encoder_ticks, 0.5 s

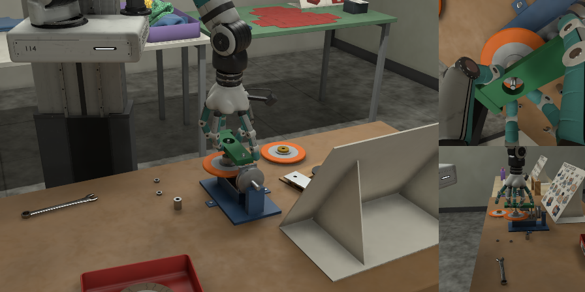R joints -57 41 105 4 37 121, 330 432 125, -6 -2 -100, 39 -92 0, 40, tips 0 -29 146, 89 -31 145, 17 22 145, -16 22 145, -88 -29 145. Torso joints 861. Camera 1439 381 664, -89 3 -45, 3 100 1
1401,2512,3242,2089,2471,3427,40,0,-29,146,89,-31,145,17,22,145,-16,22,145,-88,-29,145,861

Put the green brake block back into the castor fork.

1400,2524,3240,2090,2461,3428,25,0,-3,132,89,-29,145,20,0,137,-16,3,136,-89,-29,145,861
